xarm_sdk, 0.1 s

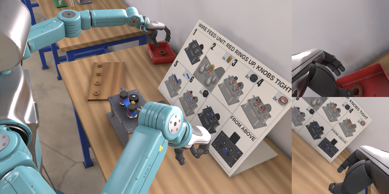R 546 -368 191, 1 0 -100, 100 6 1, 18, tips 15 23 124, 15 70 125, 7 44 74. L 823 387 77, 29 -5 -96, -94 -18 -28, 46, tips 15 -16 125, 24 -77 125, 7 -76 126. Base. Camera 263 -729 773, 30 70 -65, 93 -38 2
right.set_servo_cartesian([546.3, -367.7, 191.3, 179.7, 0.1, 93.3])
right.set_gripper_position(164)
right.move_thumb(15.2, 23.4, 124.4)
right.move_index(14.9, 70.2, 125.4)
right.move_middle(6.6, 43.7, 73.6)
left.set_servo_cartesian([823.1, 386.7, 76.8, -163.8, -5.7, -80.9])
left.set_gripper_position(403)
left.move_thumb(15.1, -15.8, 124.7)
left.move_index(24.1, -76.6, 125.5)
left.move_middle(6.5, -76.2, 125.8)
base.move(0.0, 0.0, 0.0)

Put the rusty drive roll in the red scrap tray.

right.set_servo_cartesian([546.2, -367.8, 190.8, 179.7, 0.1, 93.3])
right.set_gripper_position(167)
right.move_thumb(15.4, 23.6, 124.3)
right.move_index(14.8, 69.8, 125.4)
right.move_middle(6.6, 43.8, 73.8)
left.set_servo_cartesian([812.8, 385.6, 107.7, -163.9, -5.8, -80.9])
left.set_gripper_position(429)
left.move_thumb(15.0, -14.5, 124.2)
left.move_index(24.1, -79.2, 125.5)
left.move_middle(6.5, -79.2, 125.8)
base.move(-0.1, 0.1, 0.0)
